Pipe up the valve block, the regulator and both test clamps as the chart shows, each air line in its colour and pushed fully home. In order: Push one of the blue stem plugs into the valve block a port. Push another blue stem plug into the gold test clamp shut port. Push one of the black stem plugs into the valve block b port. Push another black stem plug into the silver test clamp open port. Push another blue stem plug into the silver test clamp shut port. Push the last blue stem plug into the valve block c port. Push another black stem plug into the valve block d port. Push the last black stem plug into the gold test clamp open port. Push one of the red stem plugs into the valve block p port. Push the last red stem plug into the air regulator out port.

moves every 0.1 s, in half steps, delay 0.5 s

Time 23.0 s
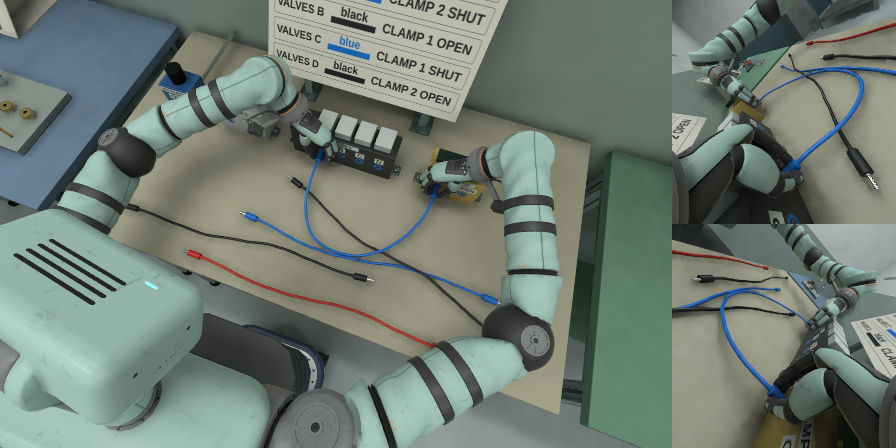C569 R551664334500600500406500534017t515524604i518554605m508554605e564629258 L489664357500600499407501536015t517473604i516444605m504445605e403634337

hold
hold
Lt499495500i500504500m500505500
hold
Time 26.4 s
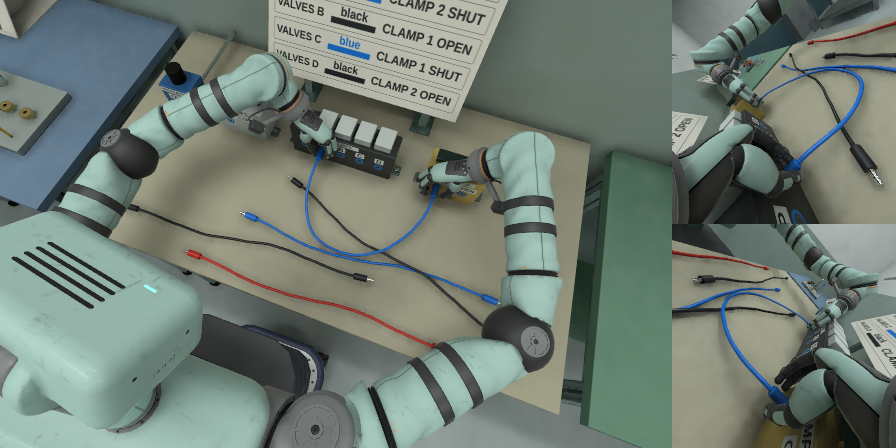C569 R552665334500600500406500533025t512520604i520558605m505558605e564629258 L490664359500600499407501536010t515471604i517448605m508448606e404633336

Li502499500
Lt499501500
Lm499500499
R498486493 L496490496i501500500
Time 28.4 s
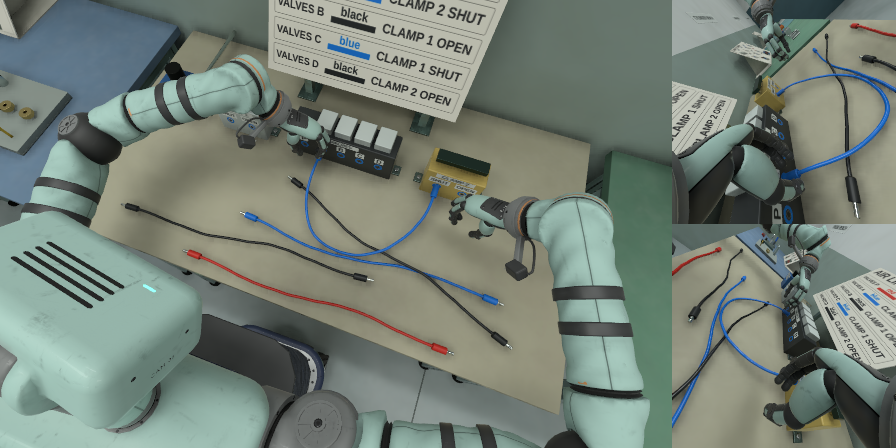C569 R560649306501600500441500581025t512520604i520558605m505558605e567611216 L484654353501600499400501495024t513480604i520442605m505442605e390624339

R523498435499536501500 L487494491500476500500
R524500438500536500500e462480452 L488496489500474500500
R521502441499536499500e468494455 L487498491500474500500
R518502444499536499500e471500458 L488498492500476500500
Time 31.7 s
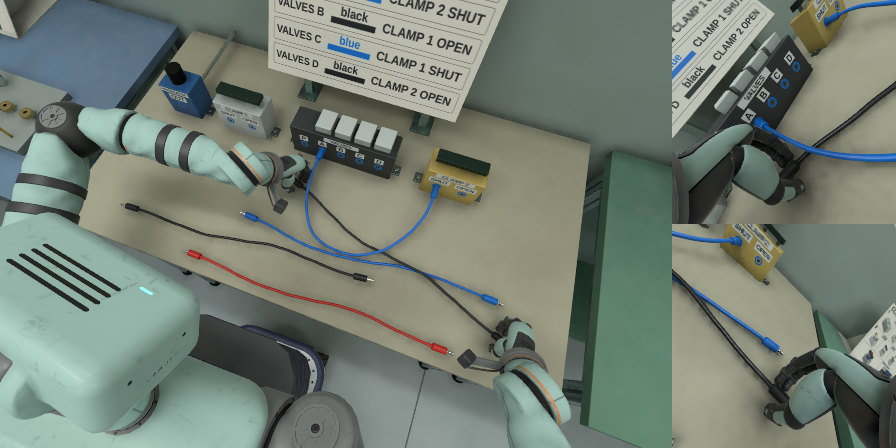C569 R577673262500600500562500578025t512521604i520558605m505558605e544597178 L477673344501600500437501422024t513479604i520442605m505442605e389618338

Rt499488503i501507502m500506502
R499500499t499495502i501502501m500500501 Lt500497500i500502500m500503500
R497502500t499502501i500497501m500496501 L500502500t500494500i500505500m500505500
R496502502i500496500 L503502500m500505500
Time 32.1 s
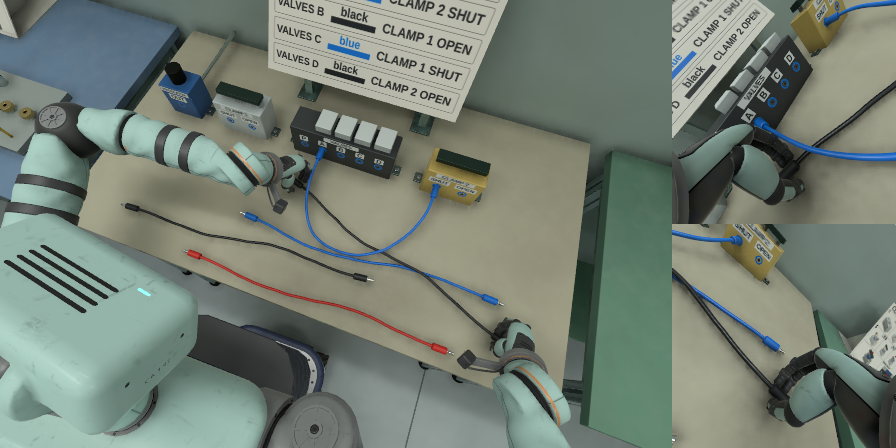C569 R577673261500600500562500578011t513530602i519553603m505553603e544597178 L477673344501600500437500422024t513480604i520442605m505442605e389619338

R497502500t500504500i500495500m500495500 L501502501t500493499i500505500m500505500
Rt501505500i500494500m500494500 Lt501492499i500505500m500505500
Rt501505500i500495500m500494500 Lt501492499i500505500m500505500
Rt502505499i500498499m500498499 Lt501495500i500503500m500502500
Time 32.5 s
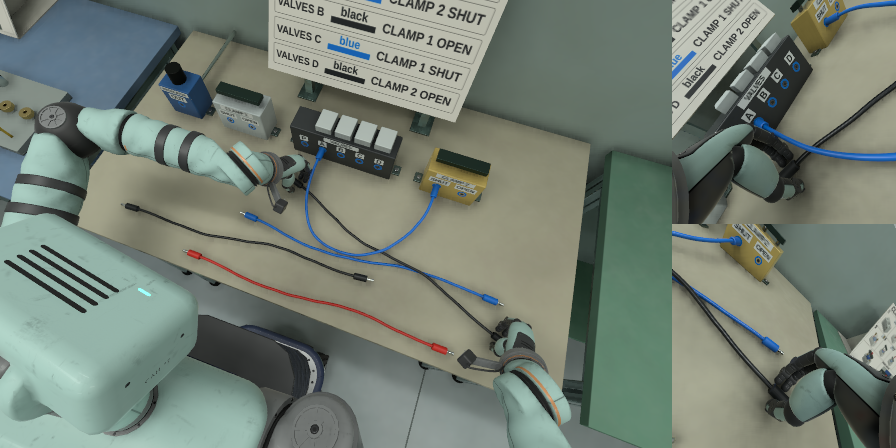C569 R577673262500600500562500578020t513524604i520557605m505557605e544597178 L477673344501600500437500422023t513479605i520443605m505443605e389618338

Rt502514495i499495498m500495497 Lt501490497i499503499m500504498
Rt504523491i498491496m499491495 Lt502481493i498507497m499508496
Rt504525489i498490496m499490495 Lt503475489i498511495m499511494
Ri498489496m499489495 Lt503477490
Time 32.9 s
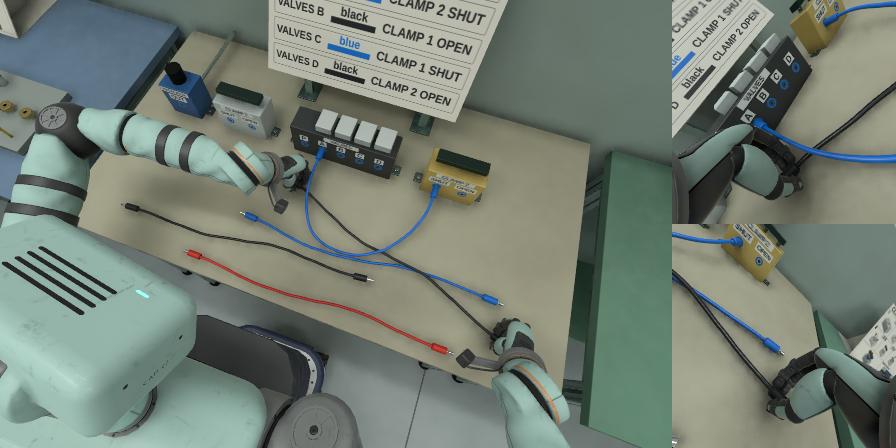C569 R576672262500600500562500578012t511526605i520552606m505551606e544597178 L477672344501600499437500422013t512474605i520449605m505449605e390619338

Lt503477490i498512495m500512494
R500500500 L500498500
R493486505 L499484499
R486468512500498500500 L496466496
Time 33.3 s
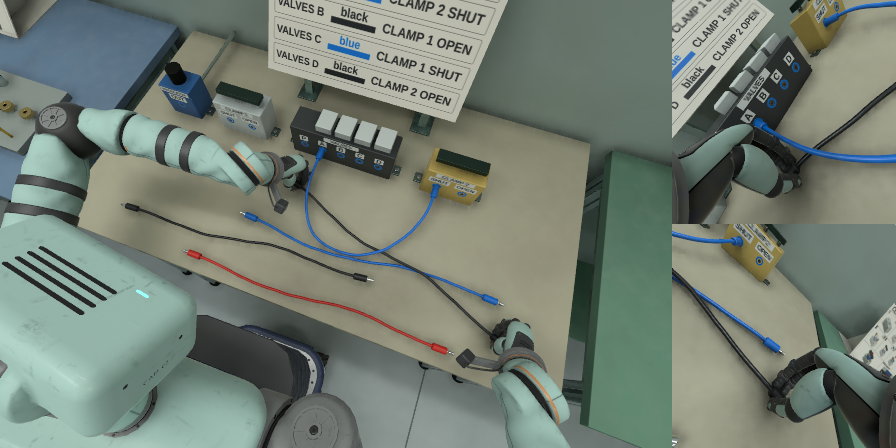C569 R576673262500600500562500578009t512529604i520550605m505550605e544597178 L477673344501600499437500422009t513472604i519450605m505450605e390619338

R477458517500490500500 L491458495500506500500
R469460523501480499500 L487460494500514500500
R463466529501472499500 L484464497501518499500
R461470535500466500500t502522491m499488494e519514509 L485468502499522499500
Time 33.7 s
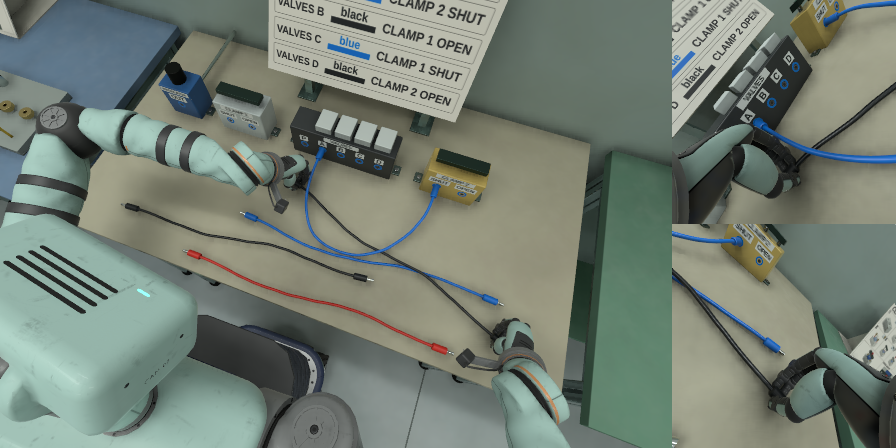C569 R576672262500600500562500578008t512529604i519550605m505550605e544597178 L477672344501600499437500422008t513471604i519450605m506451605e389618338

R457474539500464500500e526518516 L482474505499524499500
R453476544500464500500e530516524 L479480505500524500500
R450476547500464500500 L476480508500524500500
R447476550501462501500 L475480510500524500500
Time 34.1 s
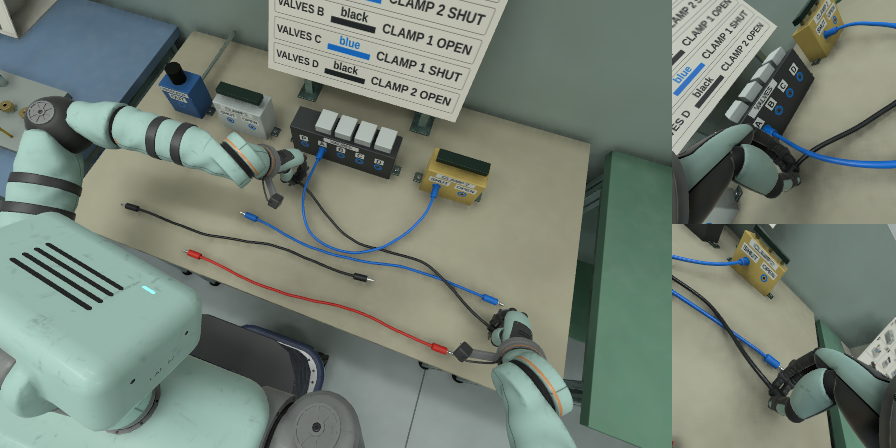C569 R570664268501600500551500586008t512529604i519550605m505550605e543596178 L475663343501600500430501428008t513471604i519450605m506451605e385614337

R443478551501462501500 L474480509500524500500t501477491i499512496
R439480556500464500500 L474484509500524500500
R437482561500464500500 L472486510500524500500
R434486564501464501500 L471488511497522500500
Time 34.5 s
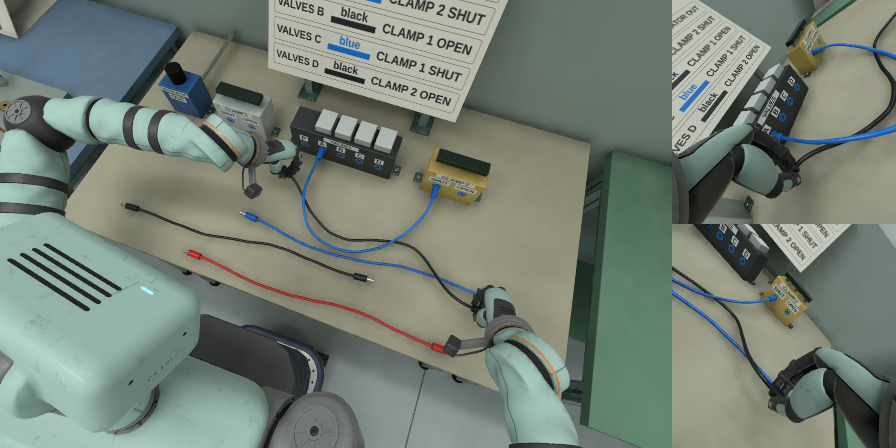C569 R561660276501600499529500596008t512529604i519550605m505550605e549600182 L472659345501600500419500441008t513471604i519450605m506451605e378615337

R433490563501464501500 L471490514499522501500
R435494563501464501500 L471492514500524500500
R437494561501464501500 L470492513500524500500
R432494560500464500500 L470496513500524500500
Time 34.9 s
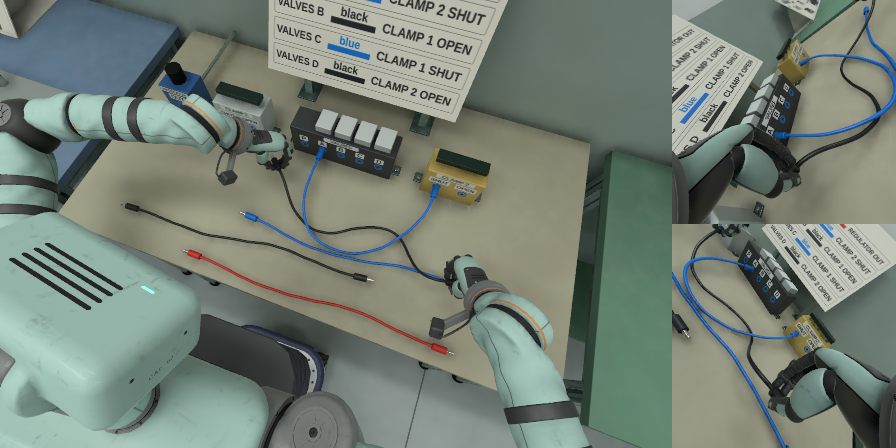C569 R549656288501600499500501600008t512529604i519550605m505550605e558603194 L467656347501600500410501457008t512472604i520451605m506451605e370616336

R434496559500464500500e515524603 L471496514500524500500t503476490i498510496
R437498559501462501500e507520597 L470498516500524500500
R439500559503464500500 L471500514500524500500
R441502557503464500500 L472502513500524500500
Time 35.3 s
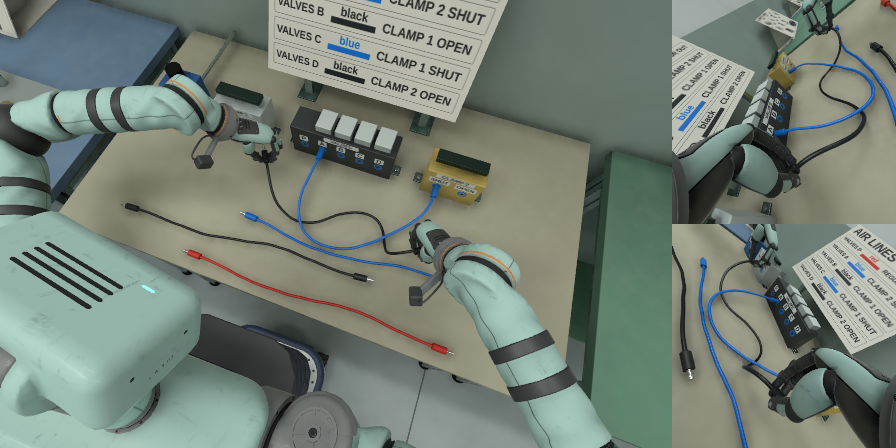C569 R532654305500600500468500595008t511529604i519550605m505550605e566608213 L460654351500600499403500476008t512472605i520452605m507451605e365619335

R443502554501464501500 L474504514500524500500
R443504551501464501500 L477504514500524500500
R449508548501464499500 L481506512499524501500
R453510544501464499500 L481508512500522500500
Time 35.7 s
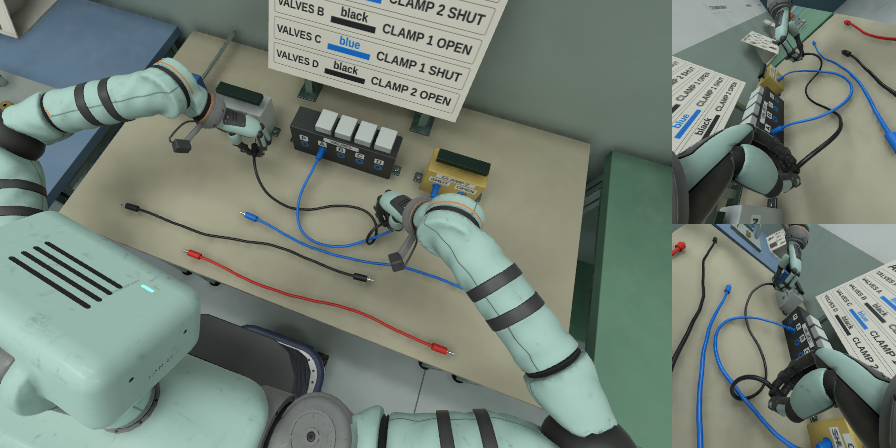C569 R518654318501600500443501582008t511529604i519550605m505550605e568613235 L454654355501600499400501495008t512472605i519451605m507451605e361622335

R458510541501464501500 L482512511500522500500
R462510536501464501500 L484512509500524500500
R470512530503470500500 L486512509500522500500
R479512524503476500500 L490514508500516500500
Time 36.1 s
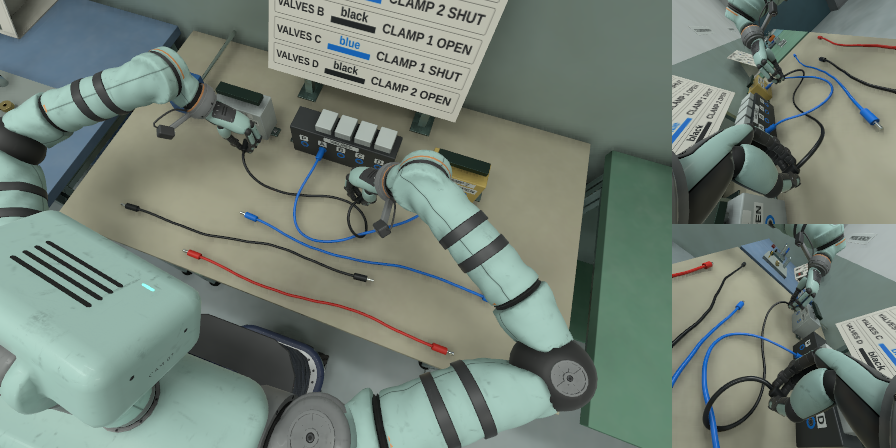C569 R508656329500600500424500565008t511529604i519550605m505550605e564618255 L449656358500600499401501512008t512472605i519451605m507451605e360625335

R483516519500486500500 L493516505501508501500t504476490i499510496
R485522516500496500500 L495518506
R492518509 L496516504
R497510503 L499512501
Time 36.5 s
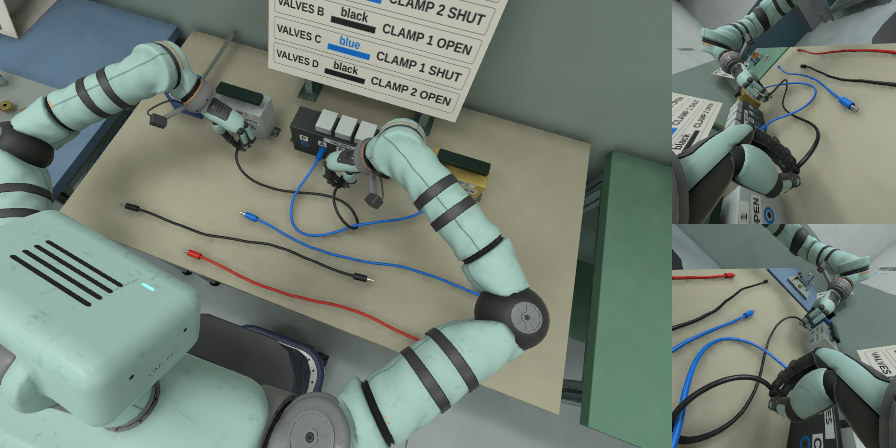C569 R499659338500600500409500541008t511529604i519550605m505550605e557624269 L446659361501600499404501530008t512472605i519451605m507451605e361629335

R500504500
L500500497
Rt502522491
hold
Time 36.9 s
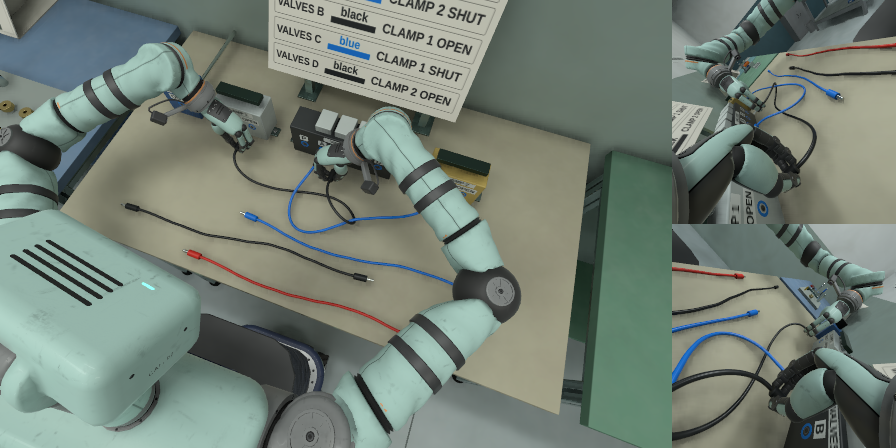C569 R495663342500600500406500533008t511529604i519550605m505550605e553627274 L444663363500600499406500535008t512472605i520451605m507451605e361631335

hold
hold
hold
L501496496
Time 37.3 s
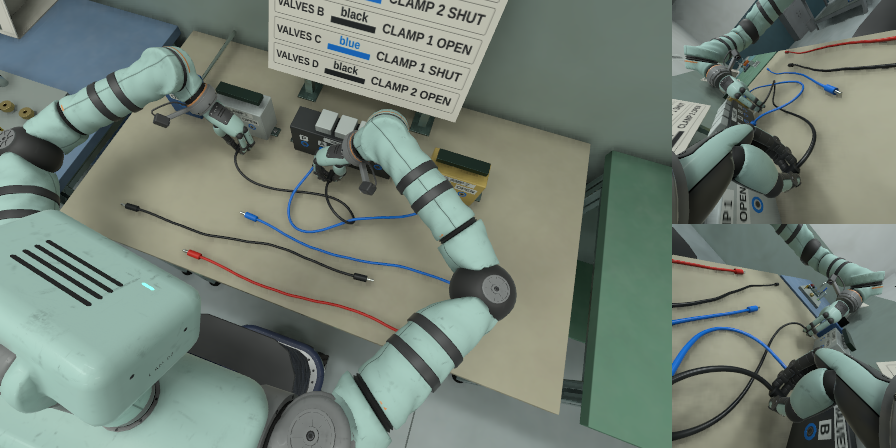C569 R495665343500600500406500533008t511529604i519550605m505550605e553628274 L444665363500600499406500535008t512472605i520451605m507451605e361632335

R503498497
hold
R500496497
hold
L500498500
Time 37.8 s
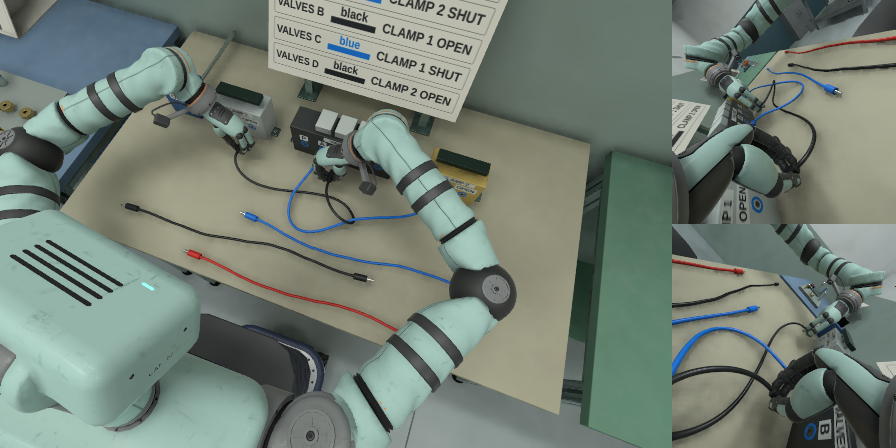C569 R495665343500600500406500533008t511529604i519550605m505550605e553628274 L444665363500600499406500535008t512472605i520451605m507451605e361632335

R503496508500494500500 L503498511497490500500
R508496518500490500500 L507496519497480500500t505476489
R508498521500492500500 L508496524499482501500e517492505
R507498519500494500500 L508496524499488501500
R506496514 L507496517500494500500
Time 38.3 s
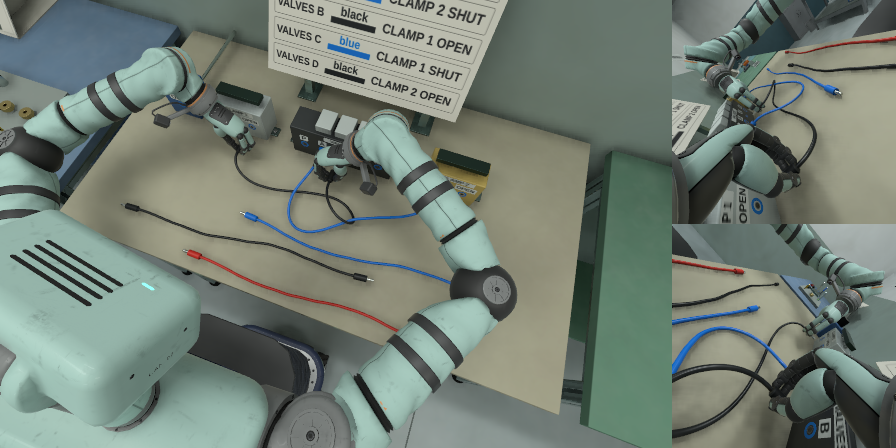C569 R496664343500600500405500533008t511529604i519550605m505550605e553628274 L445665363500600499406500534008t512472605i520451605m507451605e362632335

R505496510 L503496511t503477490
R505494507 L502496507
R503496505 L502496504
L501496501
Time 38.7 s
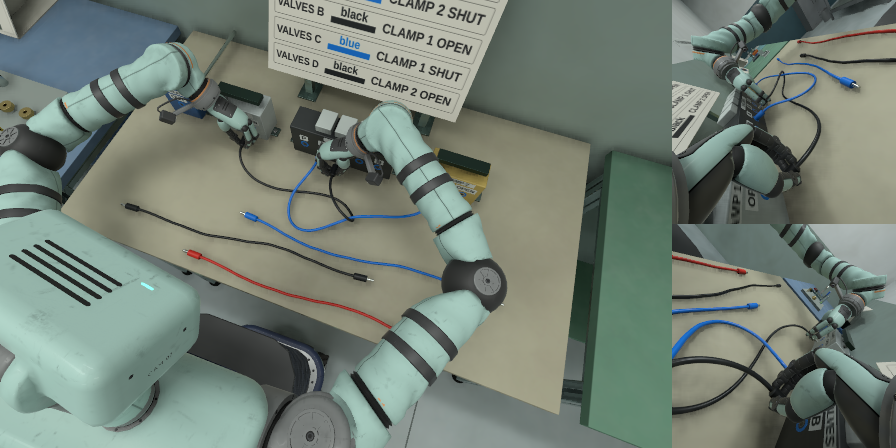C569 R497664348500600500404500527008t511529604i519550605m505550605e550628278 L446665368499600497403500523008t514471604i520450605m507451605e364630336

R500496500 L501496501
Lt501477490
hold
hold
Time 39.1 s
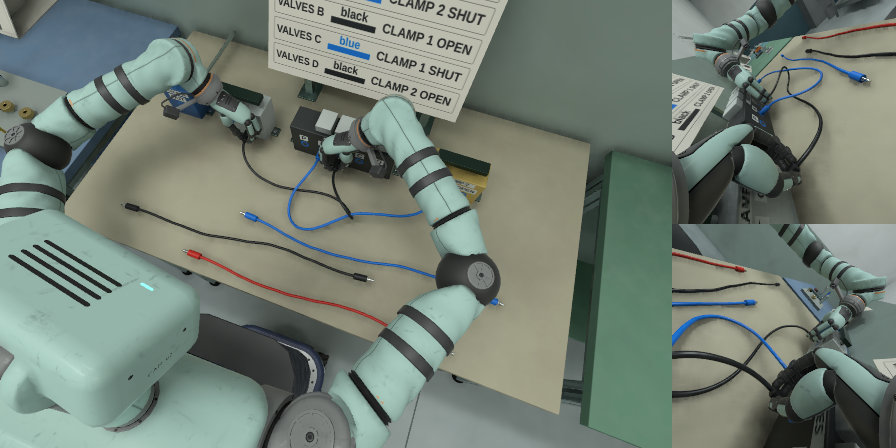C569 R498664350500600500404500527008t511529604i519550605m505550605e548629279 L447665371499600497402500522008t515471604i520450605m507451605e366631337

R500498503
hold
R500498503
Lt500477491
hold
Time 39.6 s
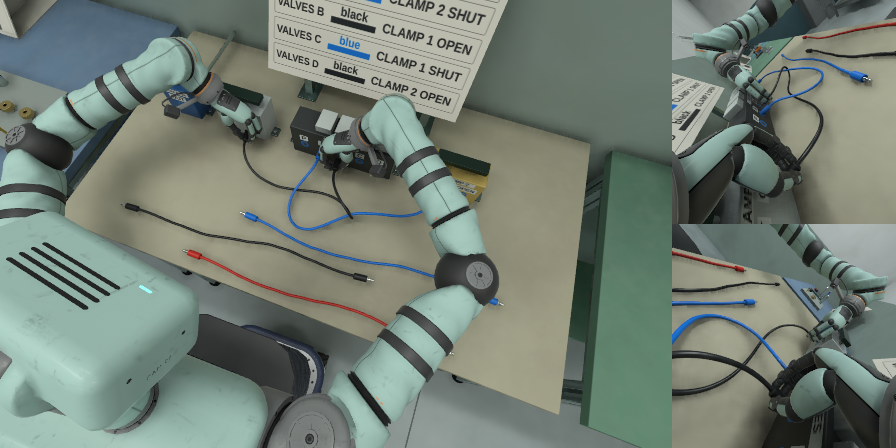C569 R498664350500600500404500527008t511529604i519550605m505550605e548629279 L447664371499600497402500522008t515471604i521450605m507451605e366631337

hold
R498498490 L495498490
R495498479 L490498478
R490496469e513494485 L488496468
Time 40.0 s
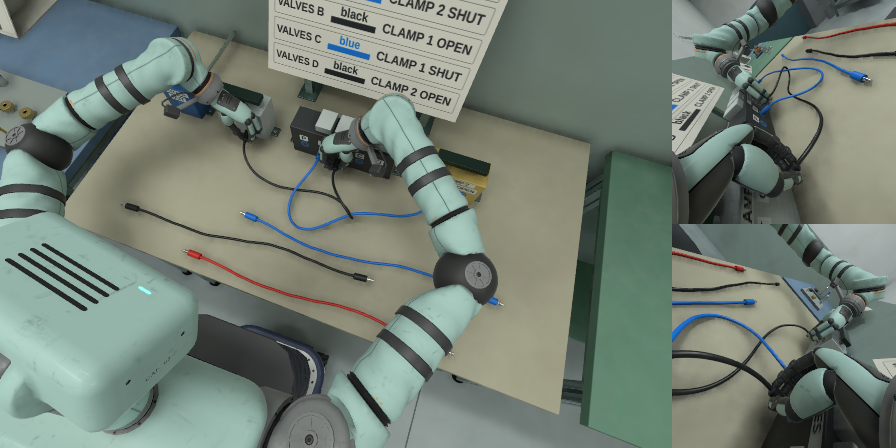C569 R498664350500600500404500527008t512529604i519550605m505550605e548629279 L447664371499600497402500522008t515471604i521450605m507451605e367631337

R487494464 L487494461
R489494471 L490494469t500478491m498511495
R495498485 L495496485
L497498495
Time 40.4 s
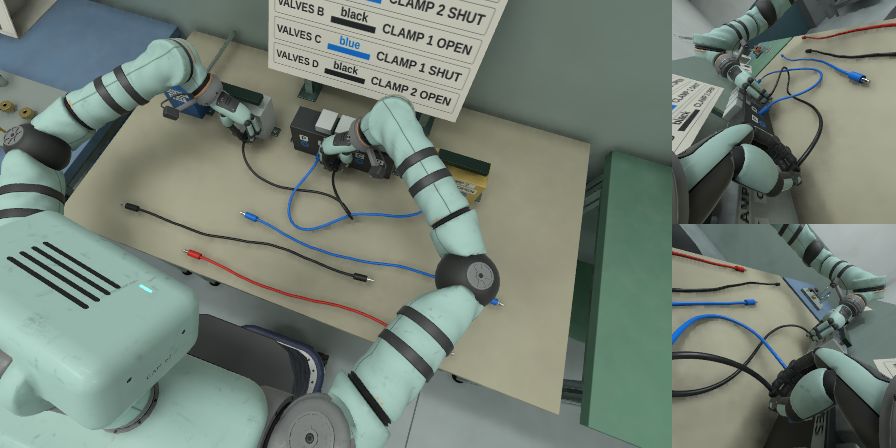C569 R498665348500600500404500527008t511529604i519550605m505550605e549629278 L446665369499600497402500522008t514471605i520450605m507451605e364631336

hold
R500496497
hold
hold
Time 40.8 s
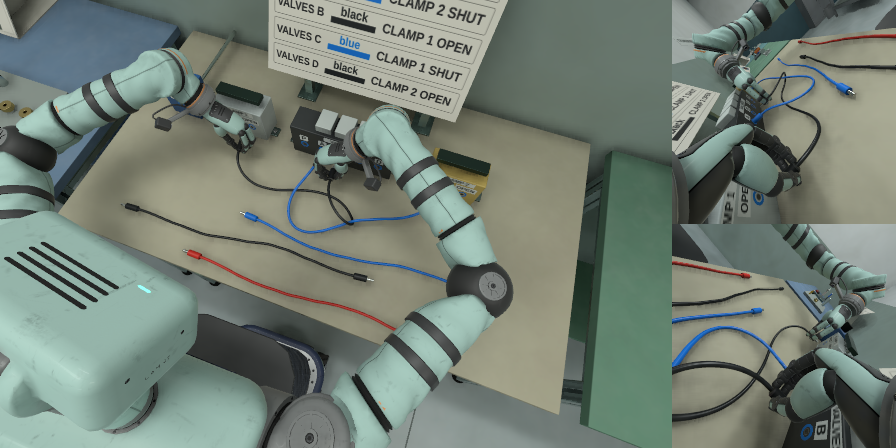C569 R496664343500600500404500527008t511529604i519550605m505550605e552627275 L444664363500600498402500522008t513471605i520450605m506451605e360630335

hold
hold
R502498510500498500500 L506498511500506500500
R503498521500496500500 L511496521501514499500
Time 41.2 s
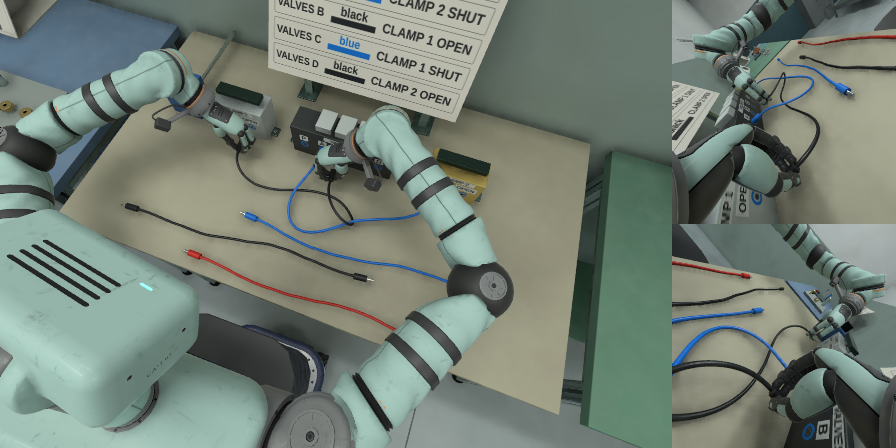C569 R496664343500600500404500527008t511529604i519550605m505550605e552627275 L444664363499600497402500522008t512471605i520450605m506451605e359630335

R504500522 L511496523501512499500
R507500519t502522491i499490496m500487493 L508496521500508500500
R505496512 L506496514
R502494507 L503496508
R500496506 L502496507
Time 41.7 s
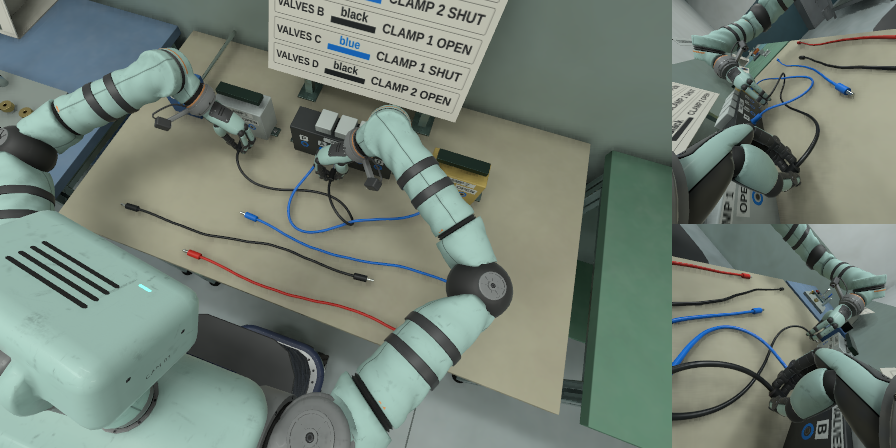C569 R496664345500600500403500525008t511529604i519550605m505550605e550628277 L445664366500600497404500527008t512471605i520450605m506451605e363631336

R500498506t504522491i498492497 L503496505503500500500
R502498504
L500498500
hold
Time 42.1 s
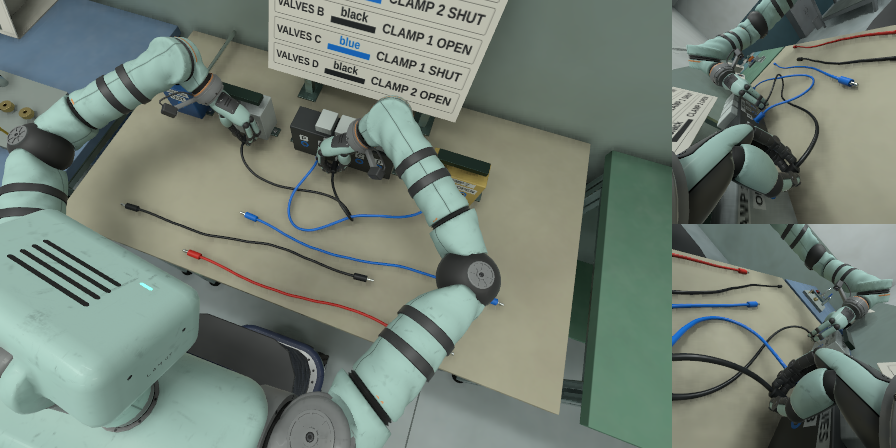C569 R498664349500600499403500525008t510529604i520549605m508550605e548628279 L447664369500600497405501531008t512471605i520450605m506451605e367631337

Rt505522491m496486492
hold
Lt503479491i498510496
hold
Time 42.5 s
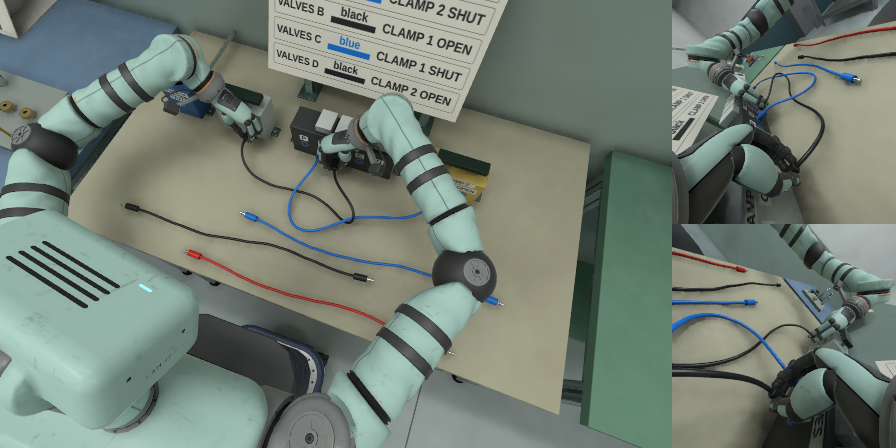C569 R498664350500600500403500525008t510529604i520548604m508550605e547628280 L447664371500600498405500531008t512471604i520451605m506450605e368631337

R504498501
R504498504
Lt503478491i498511496m499512494
hold
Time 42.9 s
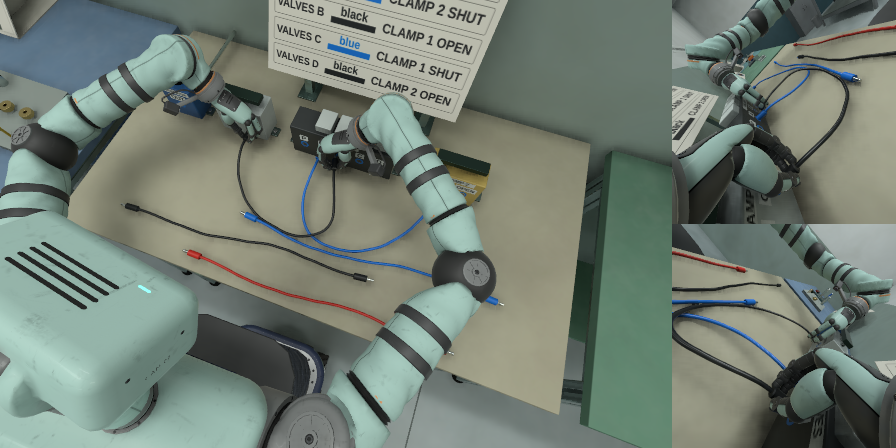C569 R497664350500600500403500525008t510529604i520549605m505551605e547628280 L447664371500600498405500531008t512471604i520451605m506450605e368631337

hold
R502496491
R497496479
R491496471
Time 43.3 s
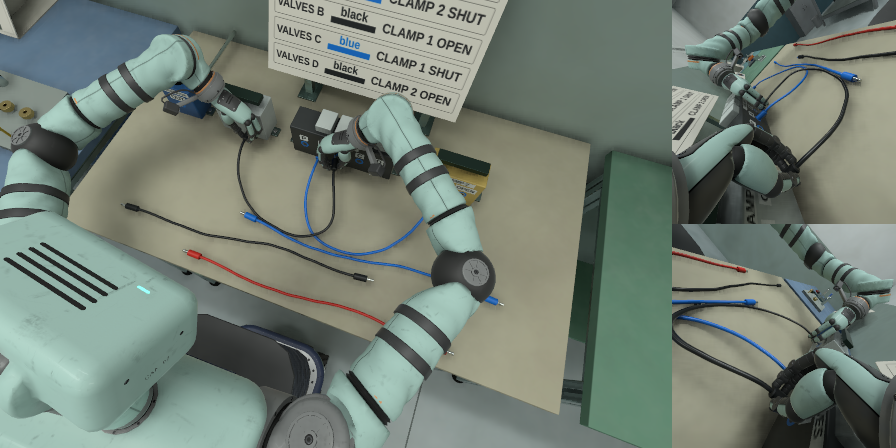C569 R497665350500600499403500525008t510529604i520549605m505551605e547629280 L447664371500600498405500531008t512471604i520451605m506450605e368631337

R488496465
R491496474
R494496486m500487494
R495498493
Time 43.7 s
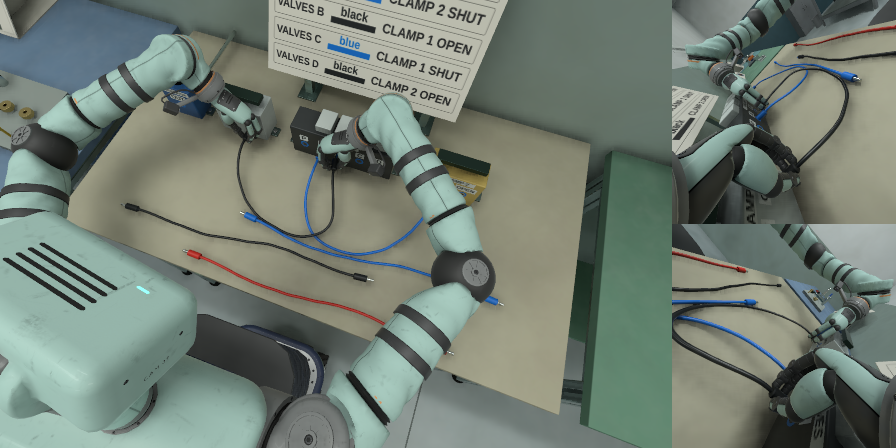C569 R498665349500600500403500525008t511529604i519549605m504550604e549628279 L447664371500600498405500531008t513471604i521451605m506450605e368631337

R498498496
hold
hold
hold
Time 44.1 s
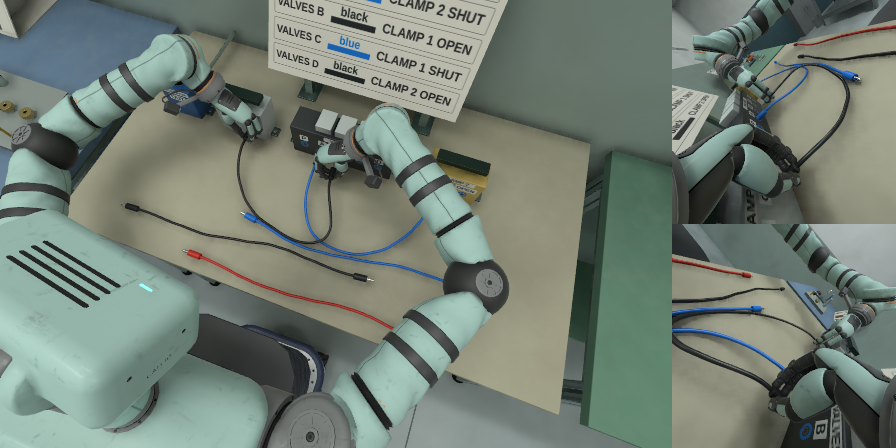C569 R496664344500600500403500525008t511529604i519549605m504550604e552628276 L447664371500600498405500531008t513471604i521451605m506451605e368631337

R503496508500506500500
R510496519499512501500
R510498522499510501500
R508498518500506500500
R505498512
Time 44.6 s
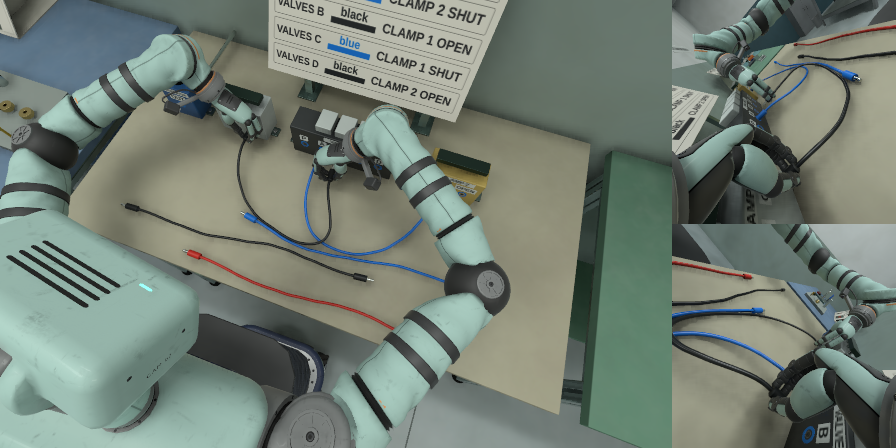C569 R495665343500600500403500525008t511529604i519549605m505550605e552628276 L447664371500600498405500531008t513471604i521451605m506451605e368631337

R503498508
R503496508
R502496507
R500496503501502499500
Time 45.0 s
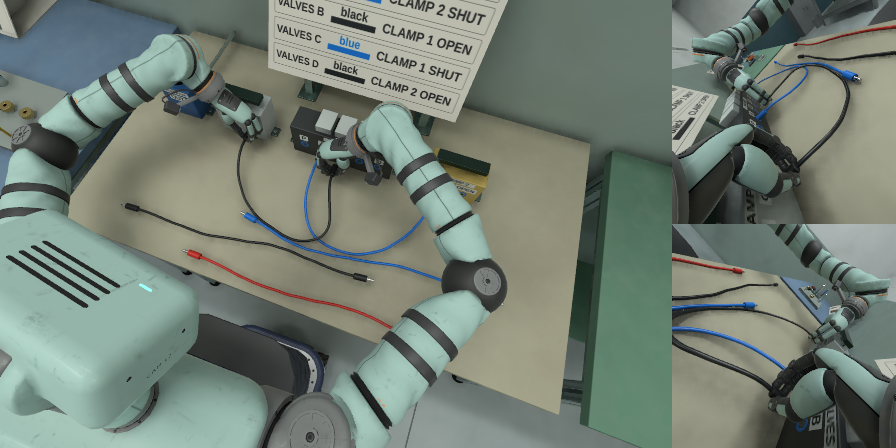C569 R497665348499600499405499532008t511529604i519549605m505550605e550628277 L448664371500600498405500531008t513471604i521451605m506451605e368631337

R501498501
hold
R501498501500500500500
Lt504478491
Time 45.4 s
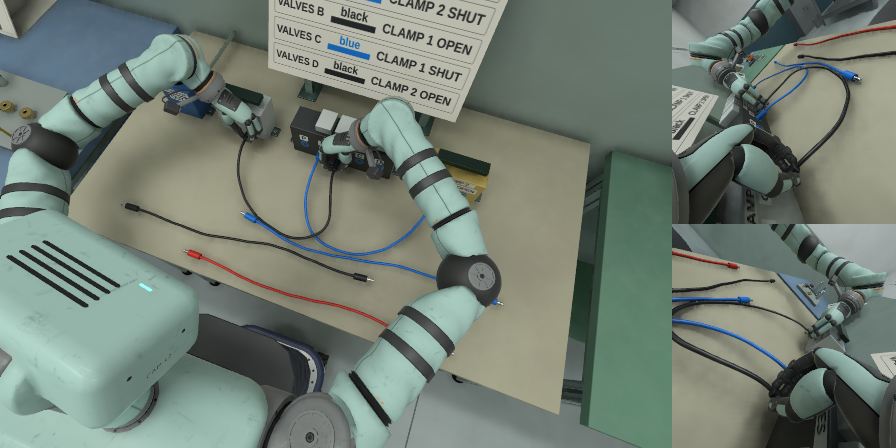C569 R498665350499600499405499532008t512529604i519549605m505549605e549629279 L447664371500600498405500531008t513471604i521451605m506451605e368631337

hold
R501498499t501523491m500488494
R498498490
R495498479e511494491
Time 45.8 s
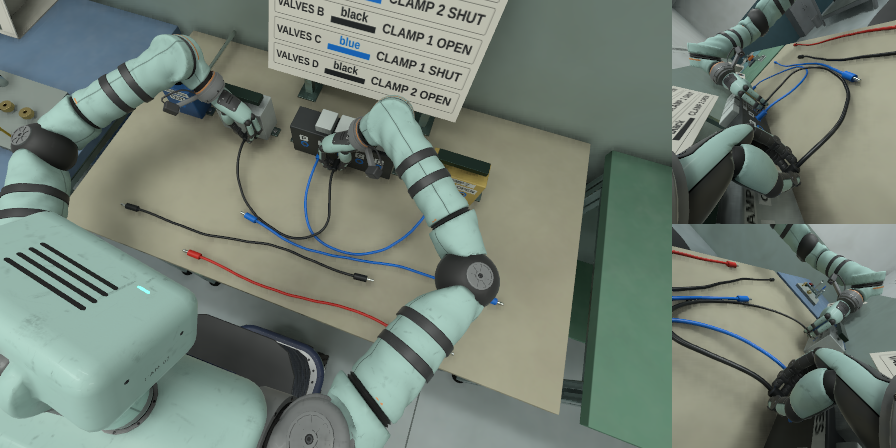C569 R498665350499600499405500532008t512529604i520549605m505549605e548629279 L447664371500600498405500531008t513471604i521451605m506451605e368631337

R491496468
R490494464
R490494472
R493496483
hold
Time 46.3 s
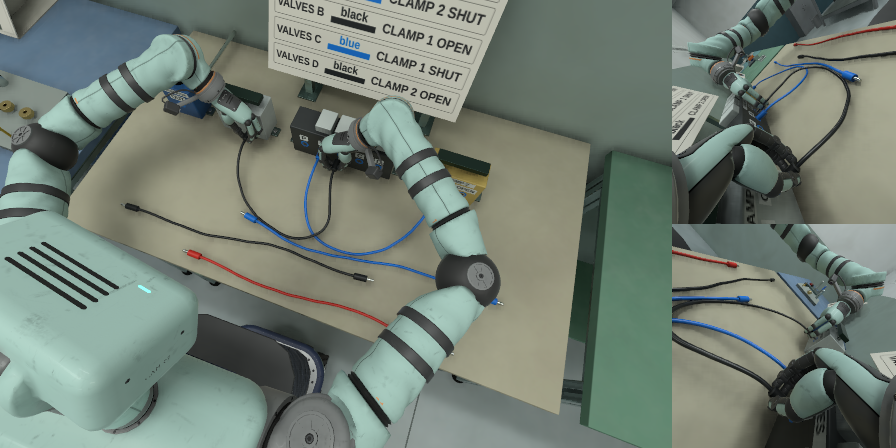C569 R498665349499600499405500532008t511529604i520549605m506549605e550628277 L448664371500600498405500531008t513471604i521451605m506451605e368631337

hold
hold
hold
hold
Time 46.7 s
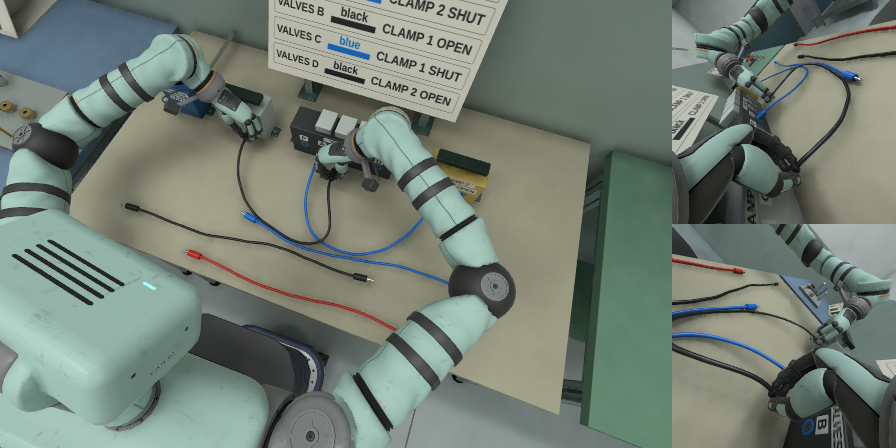C569 R496664343500600499405500533008t511529604i519549605m506550605e553627274 L448664371500600498405500531008t513471604i521451605m506451605e368631337

L499496499t505470485i496515493m498516491
L499496501t505468483i496516492m498517490
L499496507t505467483i496518492m498519490
L500498508
L501498511
L501498511500498500500
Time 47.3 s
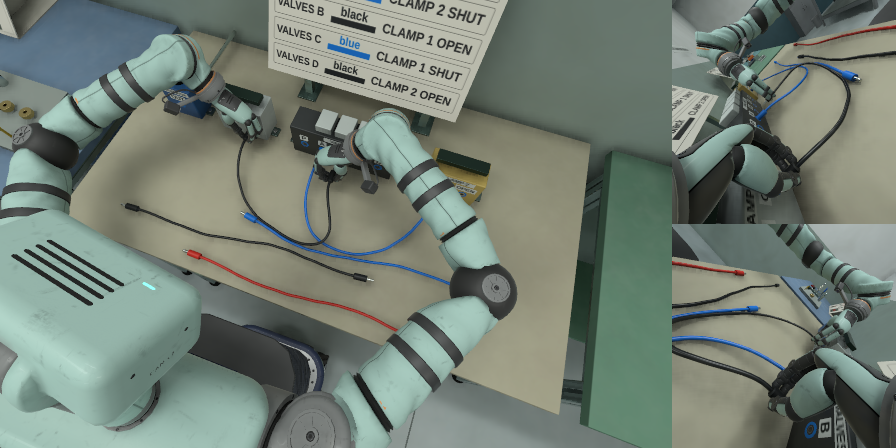C569 R496665343499600499405500532008t511529604i519549605m506550605e553627274 L448664371500600498405500531008t513471604i520451605m506451605e368631337

L501496511
L501498514
hold
L499498510
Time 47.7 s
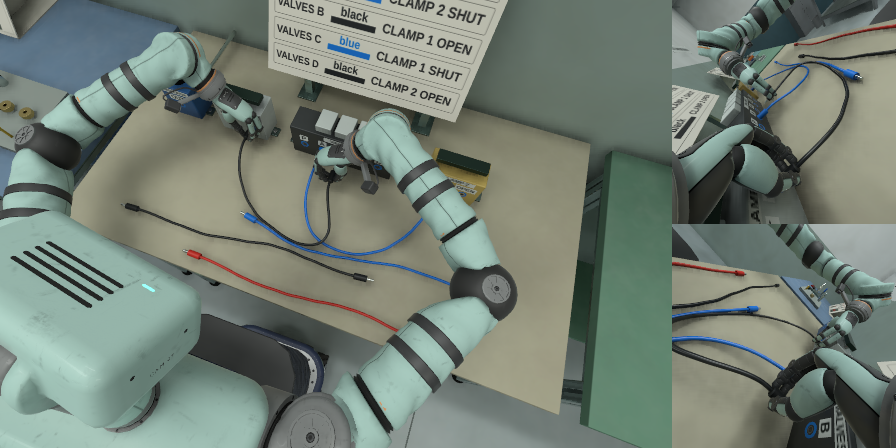C569 R496664343499600499405500532008t511529604i519549605m506550605e553627274 L448664372500600498405500531007t513471604i521451605m505451605e370631338

L499498507
R499498499 L499498507
hold
Rt503523490i499492497m498487493
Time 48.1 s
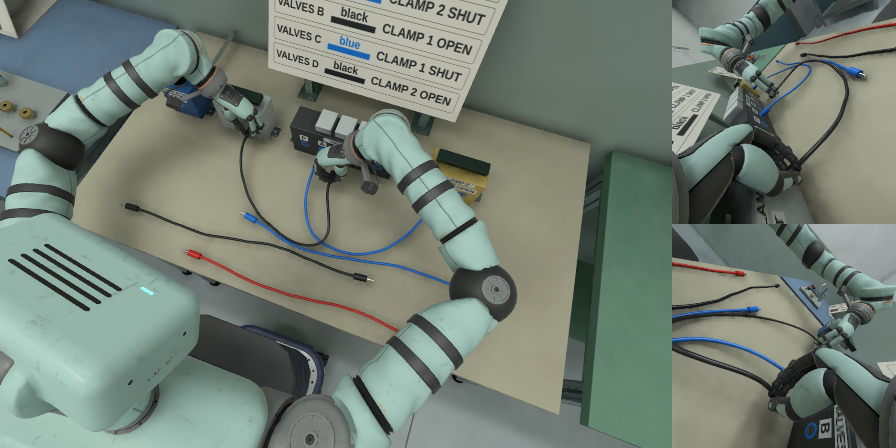C569 R496664343499600499405500532008t511529604i519549605m506550605e553627274 L449664374500600497405500531007t515471604i522451605m505451606e372632338

Lt502468483
hold
Lt501470486i495516493m499517491
L497498506t500486495i497507497m500508496
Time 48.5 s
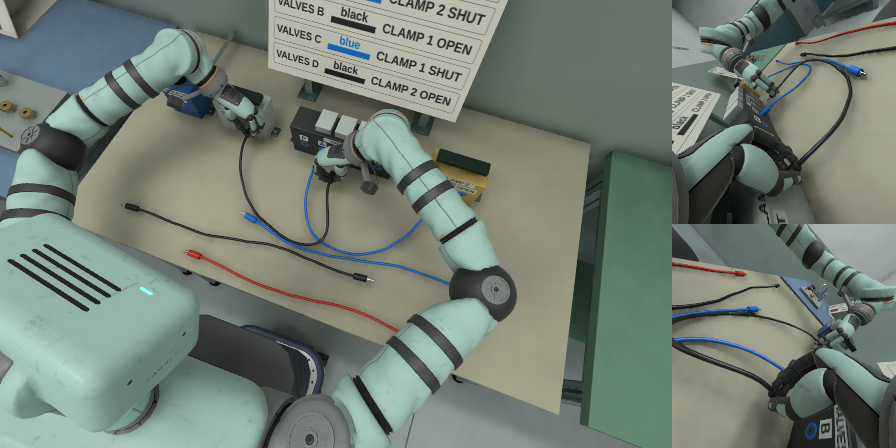C569 R496664342499600499405500532008t511529604i519549605m506550605e553627274 L449664374500600498405500531007t515471605i522451605m505451606e372632338

L497498503t500501500i501500500m499500500
L497498497500502500500t500501500i501499500m499499500
L497498495503508500500t500502500i500499500m499499500
L498498493503508500500t500502500i500498500m500498500
